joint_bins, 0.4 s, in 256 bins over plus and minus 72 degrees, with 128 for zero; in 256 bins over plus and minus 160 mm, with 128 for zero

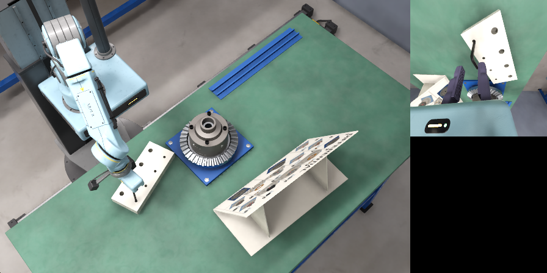R joints 8 25 -8 106 -159 -51 79, 541 -115 130, 10 1 -99, -99 -8 -10, 27. Torso joints 489. Base. Camera 1176 -290 1453, -39 30 -87, 66 75 -4

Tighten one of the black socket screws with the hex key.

114 135 113 127 126 130 116 95 127 128 128 128
